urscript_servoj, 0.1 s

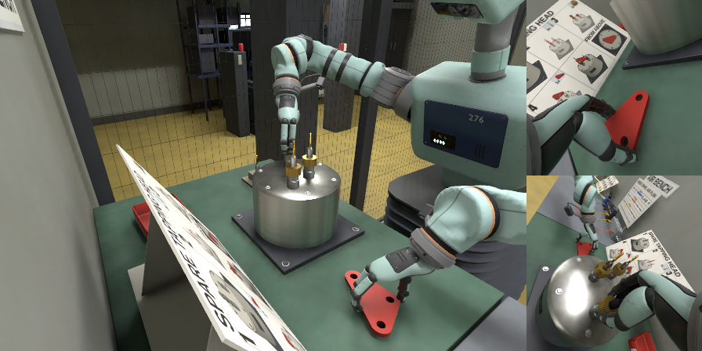R joints 116 81 -86 114 124 -60 20, 517 -151 190, 0 -1 -100, 60 80 -1, 23, tips 13 22 104, 18 58 106, 4 58 105. L joints 90 73 -84 122 67 -61 83, 527 160 17, -1 -3 -100, -94 34 0, 64, tips 13 -3 105, 18 -79 105, 4 -79 105. Torso joints 144. Base. Camera 848 386 429, -39 -81 -44, -89 45 -3
servoj([2.0309, 1.4203, -1.4989, 1.9911, 2.1609, -1.0433, 0.3449]) # right
rq_move(181) # right
set_thumb([0.013, 0.022, 0.104]) # right
set_index([0.018, 0.058, 0.106]) # right
set_middle([0.004, 0.058, 0.105]) # right
servoj([1.5644, 1.2756, -1.4647, 2.1372, 1.1701, -1.0575, 1.4498]) # left
rq_move(54) # left
set_thumb([0.013, -0.003, 0.105]) # left
set_index([0.018, -0.079, 0.105]) # left
set_middle([0.004, -0.079, 0.105]) # left
set_torso([0.144])
set_base([0.000, 0.000, 0.0000])

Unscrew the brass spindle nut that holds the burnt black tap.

servoj([1.8892, 1.3314, -1.3549, 1.7749, 2.5879, -1.2756, -0.3052]) # right
rq_move(227) # right
set_thumb([0.013, 0.039, 0.100]) # right
set_index([0.017, 0.046, 0.102]) # right
set_middle([0.004, 0.052, 0.103]) # right
servoj([1.5648, 1.2754, -1.4647, 2.1365, 1.1711, -1.0572, 1.4490]) # left
rq_move(102) # left
set_thumb([0.014, -0.037, 0.100]) # left
set_index([0.018, -0.056, 0.105]) # left
set_middle([0.004, -0.068, 0.105]) # left
set_base([0.000, 0.000, -0.0001])
